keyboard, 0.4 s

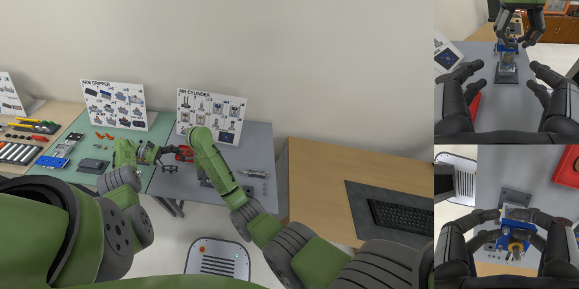R -62 681 338, 0 100 0, -12 0 99, 15, tips 19 -16 130, 18 15 130, -18 16 131, -18 -16 131. L -192 671 387, 96 26 -14, -14 0 -99, 72, tips 18 44 147, 18 -44 147, -18 -43 147, -18 44 146. Base. Camera 830, 0 81 59, 100 0 0

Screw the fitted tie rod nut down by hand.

R> d5 s10 q33 x1 middle 0 -1 0 L> x1
